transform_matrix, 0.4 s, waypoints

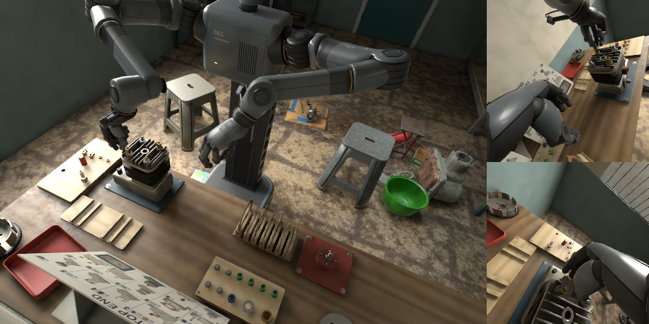R 574 -157 199, 2 19 -98, -9 -98 -20, 7, tips 19 42 119, 25 66 125, 6 66 124, -13 40 66. L 505 140 244, 0 0 -100, -83 56 0, 47, tips 17 -15 124, 26 -78 125, 6 -78 125, -13 -40 66. Base. Camera 1013 402 832, -65 -24 -72, -43 90 9
right matrix: 0.995 -0.092 0.024 0.574 -0.095 -0.976 0.194 -0.157 0.006 -0.196 -0.981 0.199; gripper: 0.007; thumb: 0.019 0.042 0.119; index: 0.025 0.066 0.125; middle: 0.006 0.066 0.124; ring: -0.013 0.040 0.066
left matrix: -0.565 -0.825 -0.002 0.505 -0.825 0.565 0.005 0.140 -0.003 0.004 -1.000 0.244; gripper: 0.047; thumb: 0.017 -0.015 0.124; index: 0.026 -0.078 0.125; middle: 0.006 -0.078 0.125; ring: -0.013 -0.040 0.066
base: 0.000 0.000 0.000

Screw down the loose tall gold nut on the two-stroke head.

right matrix: 0.997 -0.074 0.015 0.573 -0.076 -0.976 0.204 -0.141 -0.001 -0.205 -0.979 0.199; gripper: 0.055; thumb: 0.015 -0.007 0.122; index: 0.026 0.066 0.125; ring: -0.013 0.041 0.066
left matrix: -0.565 -0.825 -0.002 0.505 -0.825 0.565 0.000 0.144 0.002 0.002 -1.000 0.244; thumb: 0.016 -0.015 0.124; index: 0.026 -0.079 0.125; middle: 0.006 -0.079 0.125
base: 0.000 0.000 -0.002
